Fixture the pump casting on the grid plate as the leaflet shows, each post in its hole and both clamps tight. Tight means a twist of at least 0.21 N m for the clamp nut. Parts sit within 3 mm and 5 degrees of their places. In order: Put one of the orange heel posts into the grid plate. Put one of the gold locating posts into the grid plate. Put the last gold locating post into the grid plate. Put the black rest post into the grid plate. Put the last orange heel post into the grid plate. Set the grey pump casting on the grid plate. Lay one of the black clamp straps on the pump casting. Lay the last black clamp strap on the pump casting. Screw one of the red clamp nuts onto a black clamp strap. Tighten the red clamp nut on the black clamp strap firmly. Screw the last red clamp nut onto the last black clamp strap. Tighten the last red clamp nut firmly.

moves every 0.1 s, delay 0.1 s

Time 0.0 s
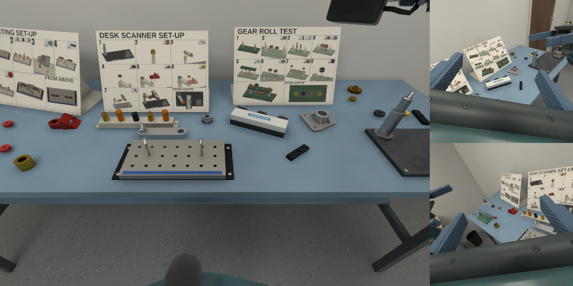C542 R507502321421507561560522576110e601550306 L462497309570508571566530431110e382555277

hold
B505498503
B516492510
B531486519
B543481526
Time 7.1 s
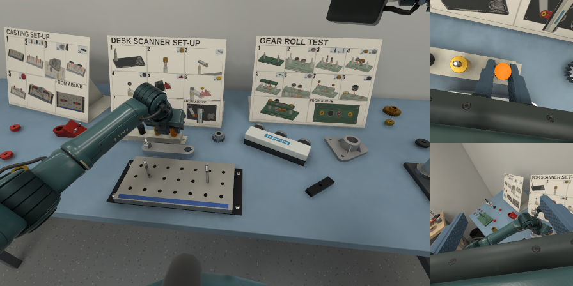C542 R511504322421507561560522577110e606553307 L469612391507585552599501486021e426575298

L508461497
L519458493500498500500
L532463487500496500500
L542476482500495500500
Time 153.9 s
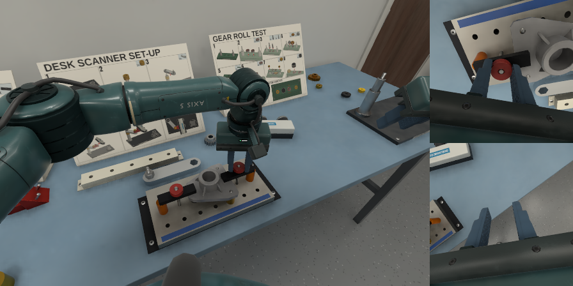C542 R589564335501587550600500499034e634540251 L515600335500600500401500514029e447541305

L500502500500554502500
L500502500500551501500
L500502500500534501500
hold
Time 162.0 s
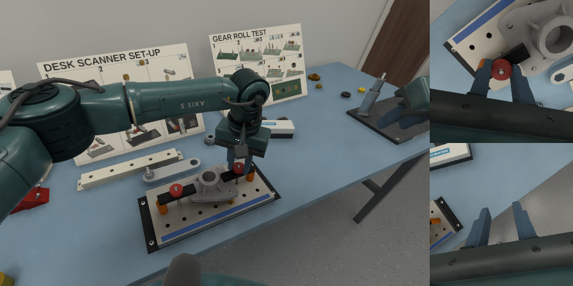C542 R589564335501587550600500499034e634540251 L515601335499600499412499548029e447541305

L499501500500526501500
L500501500501509501500
hold
hold
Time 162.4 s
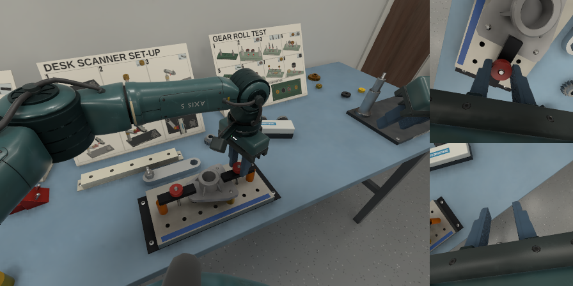C542 R589564335501587550600500499034e634540251 L515601335499600500440500580029e447541305

L500501500500499500510
hold
hold
L500499500
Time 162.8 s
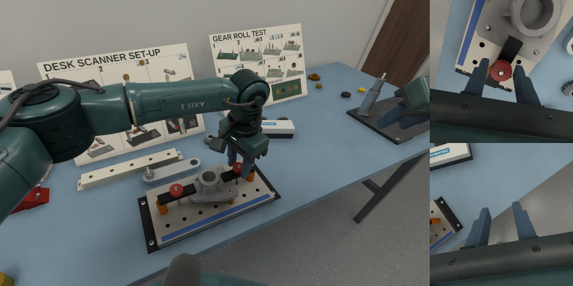C542 R589564335501587550600500499034e634540251 L515601335499600499440500580039e447541305

L500499500501492501500
L500500500501472501500
L500500500500454500500
L500500500500446499500
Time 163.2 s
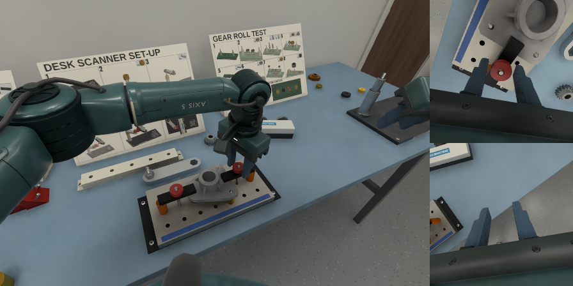C542 R589564335501587550600500499034e634540251 L515601335498600500428498569039e448541305

L500499500501445500500
L500500500501445500500
L500500500500446500500
L500500500500446499500
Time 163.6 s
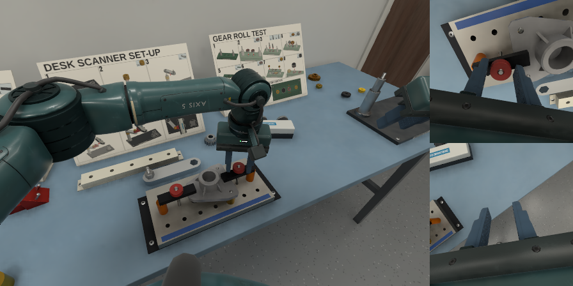C542 R590564335501587550600500499034e634540251 L515601335498600500400498498039e448541305

L500500500501446500500
L500500500501445500500
L500500500500445500500
L500499500500446500500
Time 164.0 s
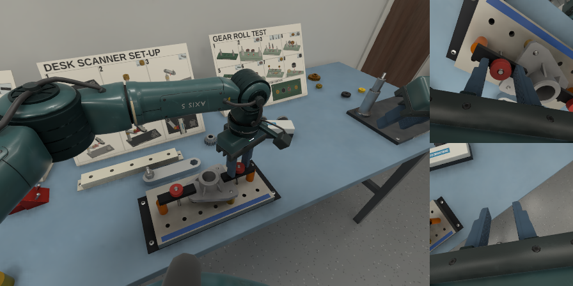C542 R589564335501587550600500499034e634540251 L515601335498600500431498428039e448541305

L500500500500446500500
L500500500501445500500
L500500500501445500500
L500499500501446500500
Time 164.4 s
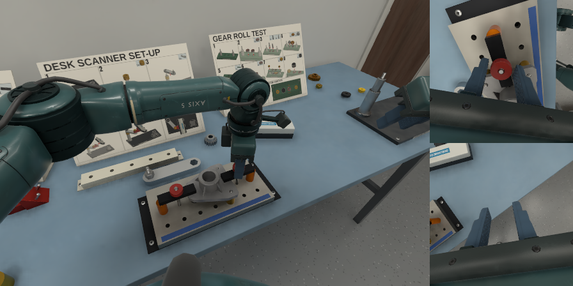C542 R589564335501587550600500499034e634540251 L515601335499600499502499400039e448540305

L500500500500446500500
L500500500500445500500
L500500500501445500500
L500500500501445500500
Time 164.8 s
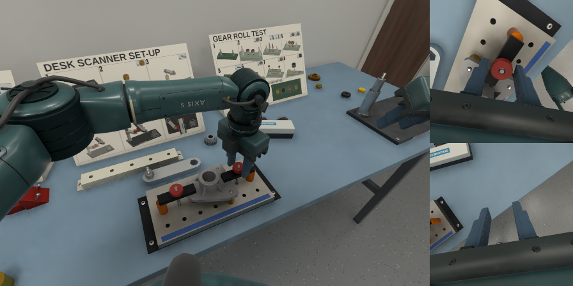C542 R589564335501587550600500499034e634540251 L515600335499600499572500430039e447540305

L500500500501446500500
L500500500500446500500
L500500500500446500500
L500500500500445500500
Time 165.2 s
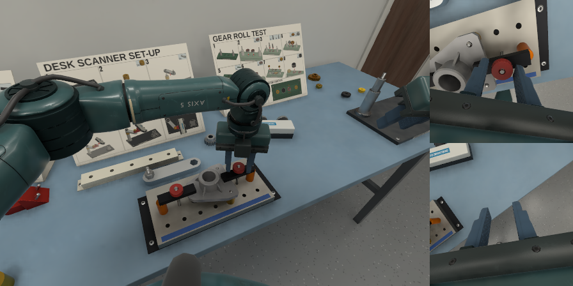C542 R589564335501587550600500499034e634540251 L515600335499600500600501502039e447540305

L500500500501445500500
L500500500501445500500
L500500500501446500500
L500500500500446500500
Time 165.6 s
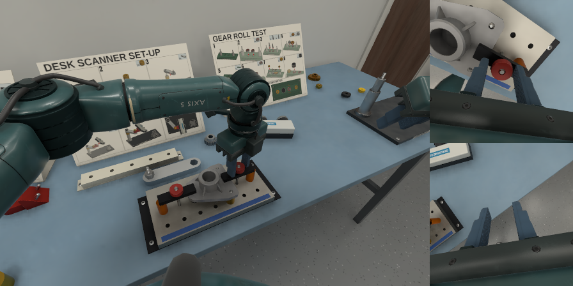C542 R589564335501587550600500499034e634540251 L515600335499600500569501572039e447539305

L500500500500454500500
L500500500500473500500
hold
hold
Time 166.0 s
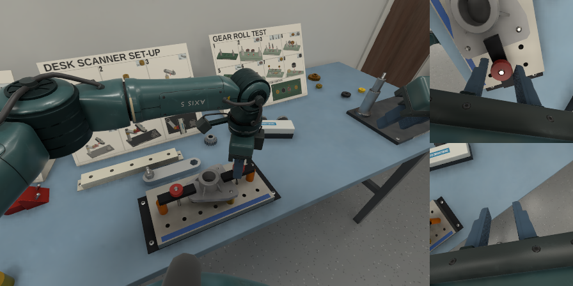C542 R589564335501587550600500499034e634540251 L515600335498600500515500599039e448539305

L500500500500501500462
hold
hold
L500500500500500500500
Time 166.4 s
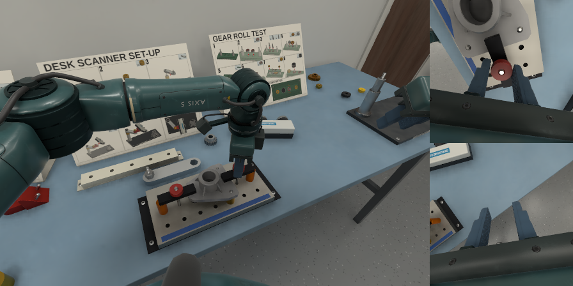C542 R589564335501587550600500499034e634540251 L515600335499600500514500599030e448539305

hold
hold
L500500500500508500500
L500500500500528500500
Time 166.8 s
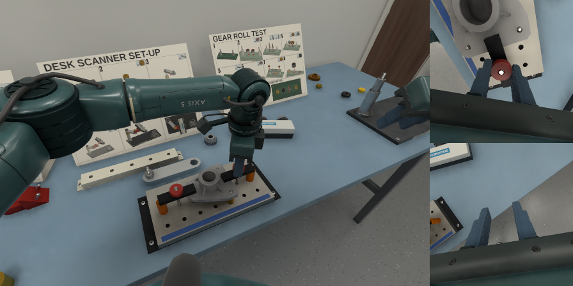C542 R589564335501587550600500499034e634540251 L515600335499600500515500599029e448539305

L500500500500546500500
L500500499500553500500
L500500499499554500500
L500500499499555500500
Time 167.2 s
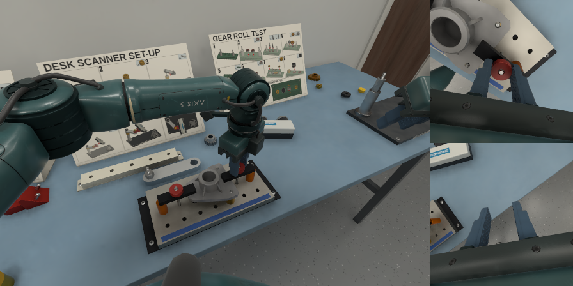C542 R589564335501587550600500499034e634540251 L515600335499600501571500571029e447539305

L500500499499555500500
L500500499499554501500
L500500499499554501500
L499500499499555501500
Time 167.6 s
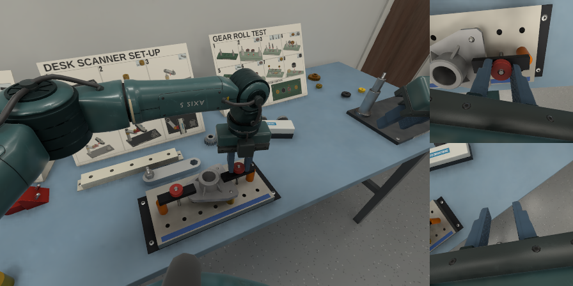C542 R589564335501587550600500499034e634540251 L515600336500600500600500500029e447540305

L499500499499555501500
L499500499499554501500
L499500499499554501500
L499500499500555501500
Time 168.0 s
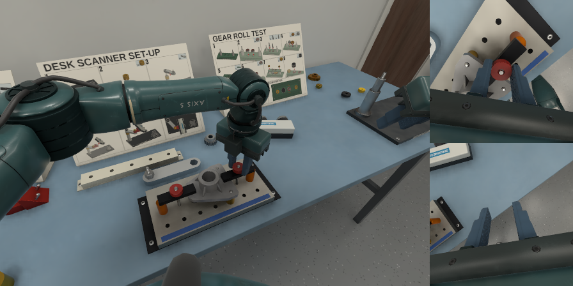C542 R589564335501587550600500499034e634540251 L515601335500600500571500430029e447540305

L499500499500555501500
L499500499499554501500
L499500499500554501500
L499500499500555501500
